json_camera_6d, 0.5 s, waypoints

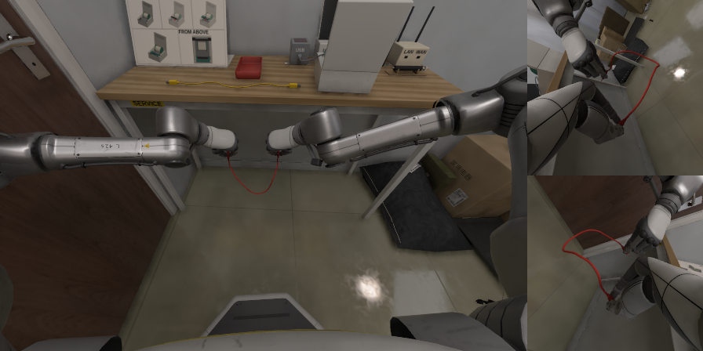R 53 -82 660, 5 17 98, -100 -7 6, 0, tips 17 39 134, 18 60 136, 7 48 68, -11 46 60. L -128 -79 656, -7 21 98, -99 11 -10, 0, tips 17 -39 134, 18 -60 136, 7 -49 68, -11 -47 60. Base. Head -3 48. Camera 1134, 0 -67 -75
{"right": {"position": [0.053, -0.082, 0.660], "rotation": [-0.076, 0.983, -0.164, -0.996, -0.067, 0.061], "gripper": 0.000, "thumb": [0.017, 0.039, 0.134], "index": [0.018, 0.060, 0.136], "middle": [0.007, 0.048, 0.068], "ring": [-0.011, 0.046, 0.060]}, "left": {"position": [-0.128, -0.079, 0.656], "rotation": [0.130, 0.972, -0.197, -0.989, 0.112, -0.097], "gripper": 0.000, "thumb": [0.017, -0.039, 0.134], "index": [0.018, -0.060, 0.136], "middle": [0.007, -0.049, 0.068], "ring": [-0.011, -0.047, 0.060]}, "base": [0.000, 0.000, 0.000], "head": [-0.052, 0.838]}

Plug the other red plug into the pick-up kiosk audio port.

{"right": {"position": [0.053, -0.094, 0.647], "rotation": [-0.077, 0.983, -0.165, -0.996, -0.067, 0.061], "gripper": 0.000, "thumb": [0.021, 0.055, 0.128], "index": [0.020, 0.045, 0.130], "middle": [0.007, 0.048, 0.068], "ring": [-0.011, 0.046, 0.060]}, "left": {"position": [-0.128, -0.090, 0.643], "rotation": [0.130, 0.972, -0.197, -0.989, 0.113, -0.096], "gripper": 0.000, "thumb": [0.017, -0.049, 0.131], "index": [0.019, -0.052, 0.133], "middle": [0.007, -0.049, 0.067], "ring": [-0.011, -0.047, 0.060]}, "base": [0.000, 0.000, 0.000], "head": [-0.053, 0.838]}
